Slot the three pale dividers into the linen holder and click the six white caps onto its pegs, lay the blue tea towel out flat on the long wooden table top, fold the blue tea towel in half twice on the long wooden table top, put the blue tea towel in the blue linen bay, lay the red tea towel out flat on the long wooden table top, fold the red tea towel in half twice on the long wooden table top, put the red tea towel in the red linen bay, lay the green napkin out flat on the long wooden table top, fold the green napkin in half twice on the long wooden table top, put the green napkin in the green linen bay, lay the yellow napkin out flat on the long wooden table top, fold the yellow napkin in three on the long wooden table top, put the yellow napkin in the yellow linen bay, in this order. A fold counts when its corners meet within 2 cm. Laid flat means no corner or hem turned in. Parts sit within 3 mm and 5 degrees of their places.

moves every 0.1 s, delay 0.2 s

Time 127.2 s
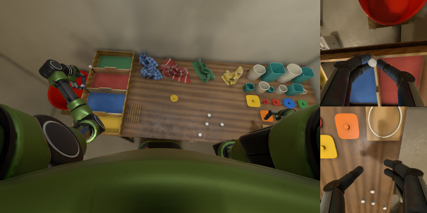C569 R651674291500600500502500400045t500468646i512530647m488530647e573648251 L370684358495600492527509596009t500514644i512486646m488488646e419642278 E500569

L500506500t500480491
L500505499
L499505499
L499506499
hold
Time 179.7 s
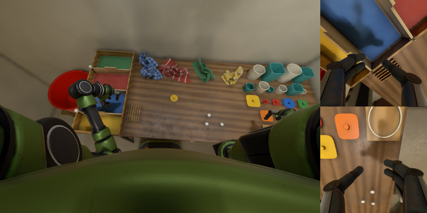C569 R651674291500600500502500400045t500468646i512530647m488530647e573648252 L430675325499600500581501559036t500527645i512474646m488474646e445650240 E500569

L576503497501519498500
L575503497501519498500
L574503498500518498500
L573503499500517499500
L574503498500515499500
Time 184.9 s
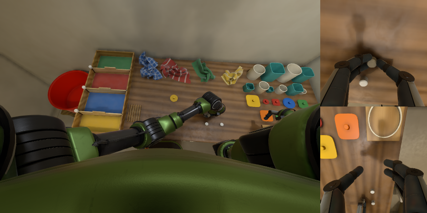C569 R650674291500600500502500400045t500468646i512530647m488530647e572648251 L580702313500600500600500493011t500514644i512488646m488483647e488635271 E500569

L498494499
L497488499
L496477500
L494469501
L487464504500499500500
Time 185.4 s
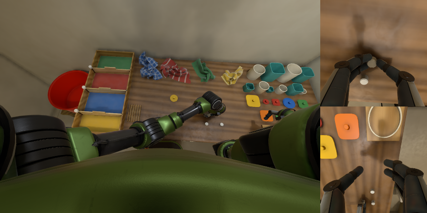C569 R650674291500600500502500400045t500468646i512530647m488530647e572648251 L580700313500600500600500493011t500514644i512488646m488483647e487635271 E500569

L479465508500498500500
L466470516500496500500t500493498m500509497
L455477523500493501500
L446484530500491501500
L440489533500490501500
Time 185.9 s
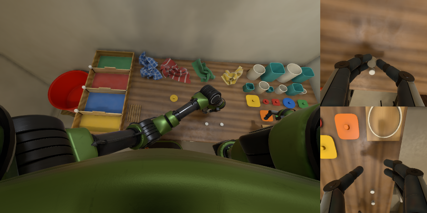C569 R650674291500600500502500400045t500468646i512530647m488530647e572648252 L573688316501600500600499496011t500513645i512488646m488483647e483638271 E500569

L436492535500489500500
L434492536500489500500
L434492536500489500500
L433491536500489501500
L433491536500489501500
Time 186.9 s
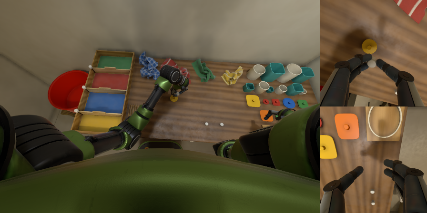C569 R651674291500600500502500400045t500468646i512530647m488530647e573648251 L525680344500600500597500524011t500513645i512488646m488483647e460646270 E500569

L433489538500489501500
L434489538500489501500
L435491538500488500500
L435493537500486500500t500495498i500501500m500508497
L436494538501484500500
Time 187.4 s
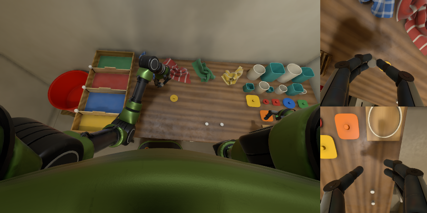C569 R651674291500600500502500400045t500468646i512530647m488530647e573648251 L499676358500600500592500538011t500514645i512488646m488483646e454646274 E500569

L437495539501482501500t500496498
L437496540501480501500
L437498542500479501500t500496499i500501500m500507497
L436500542500479501500
L435501542500479500500t500494499
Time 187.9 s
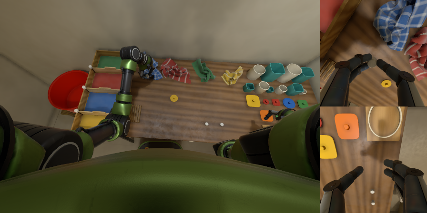C569 R651674291500600500502500400045t500468646i512530647m488530647e573648251 L475674374501600500581500558011t500514645i512488646m488484646e449644281 E500569

L437501540501480500500t500493498i500501500m500508498
L442500537501481500500t500492497i500502499m500509497
L453500529501484501500
L464500521501488501500t500493497i500503499
L478500512
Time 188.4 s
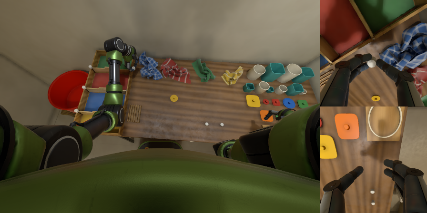C569 R651674291500600500502500400045t500468646i512530647m488530647e573648251 L452675390501600500563500578011t500513645i512488646m488483646e443639291 E500569

Lt500496499i500501500m500508498
hold
L498499499500499500500
L499499499m500507497
hold
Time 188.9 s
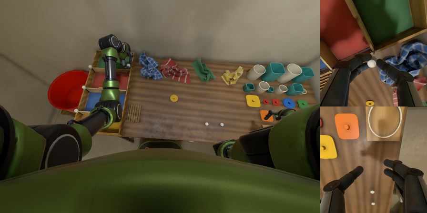C569 R651674290500600500502500400045t500468646i512530647m488530647e573648251 L445675394500600500556500583011t500514645i512488646m488484646e440637295 E500569

hold
hold
L500500500
L500501500
hold
L499502500
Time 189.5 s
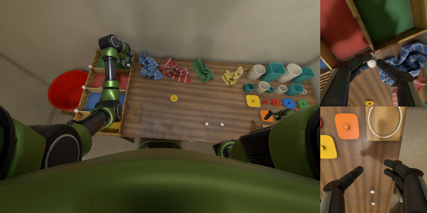C569 R651674290500600500502500400045t500468646i512530647m488530647e573648251 L445675394500600500556500583011t500514646i512488646m488484646e440637295 E500569

L499502500501500500500
L499502499
L499502499
L499502499
L499502499
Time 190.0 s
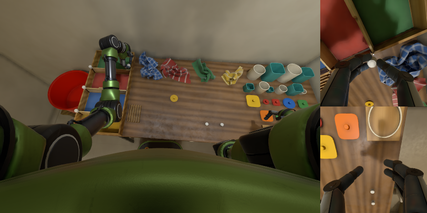C569 R651674291500600500502500400045t500468646i512530647m488530647e573648251 L445676395500600500556500583011t500514646i512488646m488484646e440637295 E500569

L499502499500500501500
L499502499
L499502500
L499502500
L499502500
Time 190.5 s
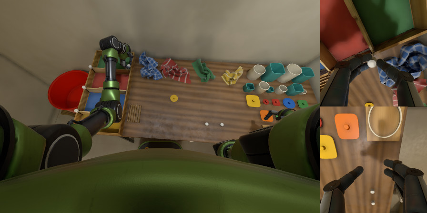C569 R651674291500600500502500400045t500468646i512530647m488530647e573648251 L445677395499600501556500583011t500514646i512488646m488484646e440637295 E500569

L499502499
L500502499
L500502499
L500502499501500500500
L499502499
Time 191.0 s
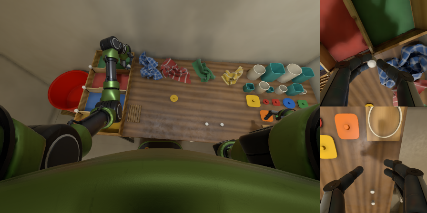C569 R651674291500600500502500400045t500468646i512530647m488530647e573648251 L444678395499600501556500583011t500514646i512488646m488484646e440637295 E500569

L499502499
L499502499
L499502499
L499502499
L499502500
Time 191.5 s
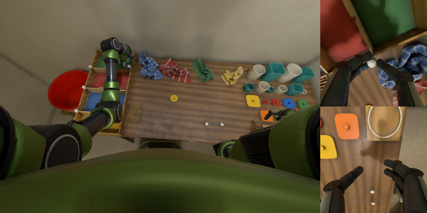C569 R651674291500600500502500400045t500468646i512530647m488530647e573648251 L445679395499600501556499583011t500514646i512488646m488484646e440637294 E500569

L499502500
L500502500
L500502499
L500502499
L499502499501500501500
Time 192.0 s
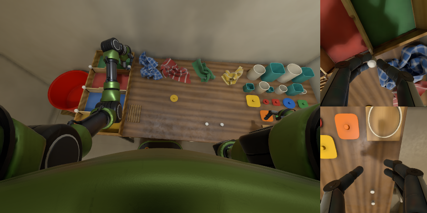C569 R651674291500600500502500400045t500468646i512530647m488530647e573648251 L444680395499600501556500583011t500514646i512488646m488484646e440637294 E500569

L499502499
L500502499
L500502499
hold
L499502500
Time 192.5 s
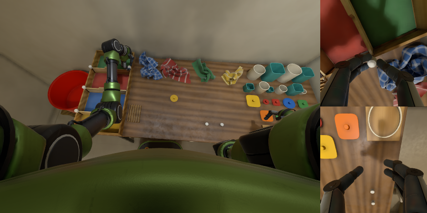C569 R651674291500600500502500400045t500468646i512530647m488530647e573648251 L445681395498600502556499583011t500514646i512488646m488484646e440637294 E500569

L499502500
L499502500
L499502500
hold
L499502499
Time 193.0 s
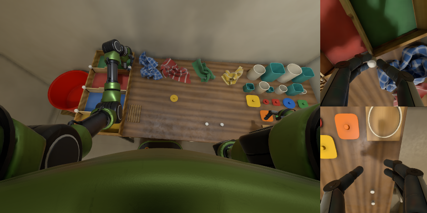C569 R651674291500600500502500400045t500468646i512530647m488530647e573648251 L445682395498600502556499583011t500514646i512488646m488484646e440637294 E500569

L499502499
L499502499
L500502499
L500502499
L500502499501500501500
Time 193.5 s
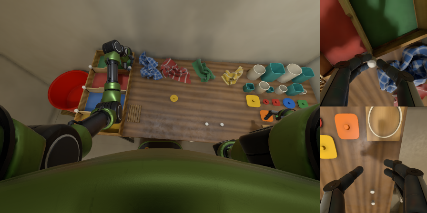C569 R651674291500600500502500400045t500468646i512530647m488530647e573648251 L445683395498600502556499583011t500514646i512488646m488484646e440637294 E500569

L499502500t500494497i500501500m500506498
L499502500
L499502500
L500502499
L500502499
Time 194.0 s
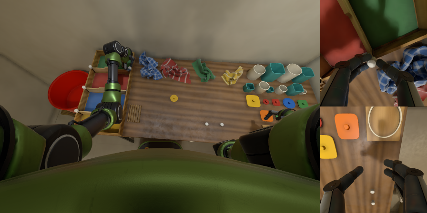C569 R651674291500600500502500400045t500468646i512530647m488530647e573648251 L445684396497600503556499583011t500513645i512488647m488483646e441638294 E500569

L500503499
L499503499
L499504499
L499504499
L499505499t500496499
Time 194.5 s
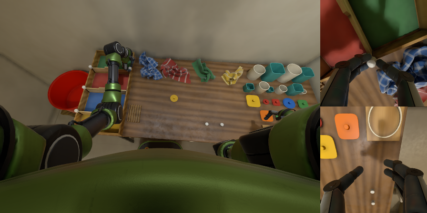C569 R651674291500600500502500400045t500468646i512530647m488530647e573648251 L445685396497600503556499583011t500513645i512487647m488483646e441638293 E500569

Lt500495499i500502499m500508498
L499504499t500495498i500503498m500509497
Lt500493497i500504498
Li500503499
Lt500494498m500508498
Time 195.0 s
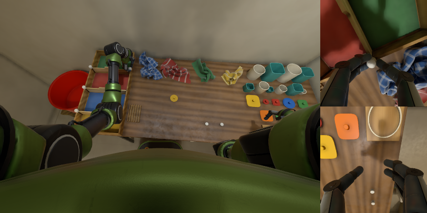C569 R651674291500600500502500400045t500468646i512530647m488530647e573648252 L445686396497600503556499583011t500513645i512488646m488483646e441638294 E500569

hold
hold
Lt500495498i500502499m500507498
Lt500498500i500501500m500502500
Lt500501500i500499500m500499500
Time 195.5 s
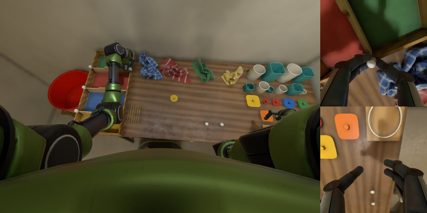C569 R651674291500600500502500400045t500468646i512530647m488530647e573648251 L445687396497600503556499583011t500513645i512488646m488483646e441638293 E500569

Lt500502500i500498500m500498500
Lt500503500i500496500m500497500
Lt500504500i500495500m500496500
Lt500507500i500492500m500494500
Lm500493500
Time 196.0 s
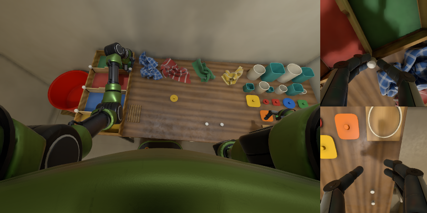C569 R651674291500600500502500400045t500468646i512530647m488530647e573648251 L445687396497600503556499583016t500516645i512485646m488480646e441638293 E500569

Lm500493500
hold
Lm500499500
Lm500501501
hold
Lm500502500
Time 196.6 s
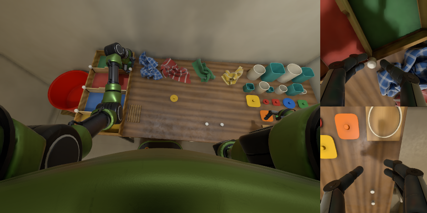C569 R651674291500600500502500400045t500468646i512530647m488530647e573648251 L445687396497600503556499583030t500523645i512478646m488473646e441638293 E500569

Lm500502500
Lm500502500
Lm500502500
hold
L499498499
L499496499
L499492499
L500489499m500502500
L500489499m500503500
L500490500
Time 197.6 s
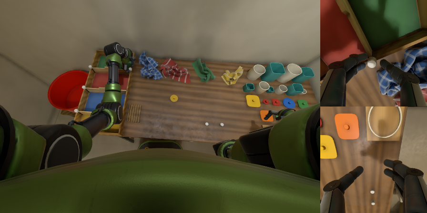C569 R651674291500600500502500400045t500468646i512530647m488530647e573648251 L445686396497600503556499583029t500523645i512478646m488475647e441638293 E500569

L499493500
hold
L499498499
hold
hold
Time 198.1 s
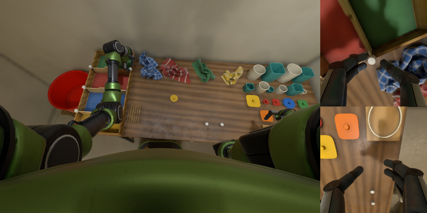C569 R651674291500600500502500400045t500468646i512530647m488530647e573648251 L445683396497600503556499583027t500523645i512478646m488478647e441637294 E500569

Lt500496500i500504500m500505500
hold
Lm500505500
Lt500496500i500504500m500505500
Li500504500m500505500
Lt500496500i500504500m500505500
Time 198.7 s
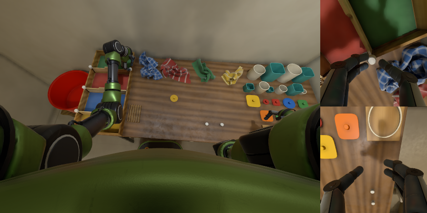C569 R651674291500600500502500400045t500468646i512530647m488530647e573648251 L445683396497600503556499583020t500519645i512482646m488482647e441637294 E500569

Lt500496501i500504501m500505500
Li500504501m500505500
Lt500496500i500505500m500505500
Lt500495500i500506500m500505500
Lt500494500i500506500m500505500
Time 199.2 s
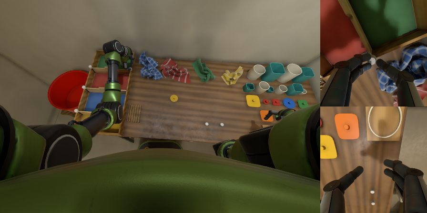C569 R651674291500600500502500400045t500468646i512530647m488530647e573648251 L445683396497600503556499583009t500514646i512487647m488489647e441637294 E500569

Lt500495500i500506500m500504500
Lt500498499i500502499m500502499
Lt500495498i500504498m500505498
Lt500492496i500506497m500507497
Lt500492497i500507498
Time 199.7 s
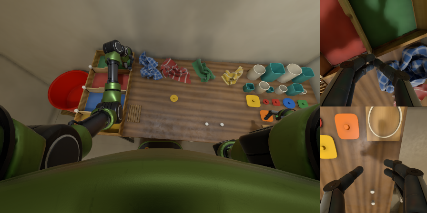C569 R651674291500600500502500400045t500468646i512530647m488530647e573648251 L445683396497600503556499583000t500507645i512494647m488495647e441637294 E500569

Lt500493497i500506498m500506498
Li500505498
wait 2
L499501499
L499502499
L499504499
L500506499
L500508499
L500510499
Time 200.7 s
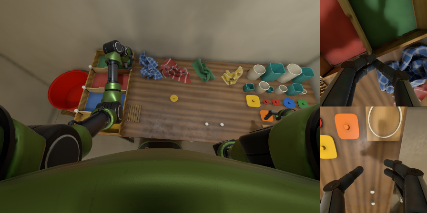C569 R651674291500600500502500400045t500468646i512530647m488530647e573648251 L445683396497600503556499583000t500505644i512497646m488498646e441637294 E500569

L499511499
L499513499
hold
hold
hold
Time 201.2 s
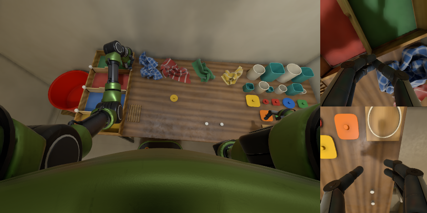C569 R651674291500600500502500400045t500468646i512530647m488530647e573648252 L445684397497600504556499583000t500504644i512497646m488498645e440637295 E500569

L499511498
L499509498
L499505498
L499501499
L499499499
L499498498
L499498498
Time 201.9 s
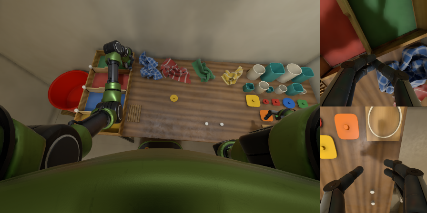C569 R651674291500600500502500400045t500468646i512530647m488530647e573648252 L445684397497600503556499583000t500504644i512497646m488498645e440637295 E500569

hold
hold
hold
hold
Lt500496498i500503498m500502498
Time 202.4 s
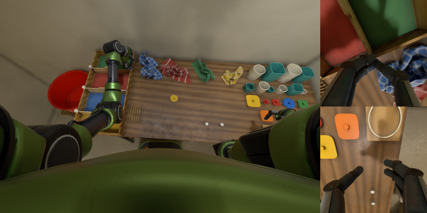C569 R651674291500600500502500400045t500468646i512530647m488530647e573648251 L445683396497600503556499583000t500504644i512497646m488498646e441637294 E500569

Lt500505500i500494500m500493500
L499499499t500515501i500485501m500486501
Lt500518502i500485501m500485501
Lt500514501i500486501m500483501
Lm500486500
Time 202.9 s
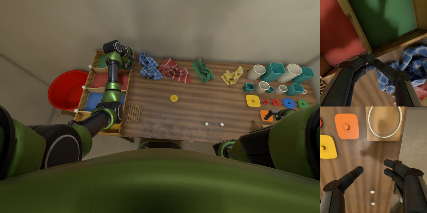C569 R651674291500600500502500400045t500468646i512530647m488530647e573648251 L445683396497600503556499583000t500509644i512492646m488493645e441637294 E500569

Lm500491500
Lm500498500
Lm500502500
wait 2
L499501499
L499503499
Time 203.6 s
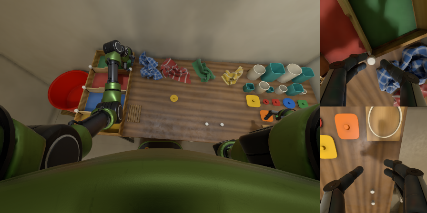C569 R651674291500600500502500400045t500468646i512530647m488530647e573648251 L445683396497600503556499583028t500523645i512478647m488478646e441637294 E500569

L499506499
L500508499
L500508499
L500507499
L499505499
hold
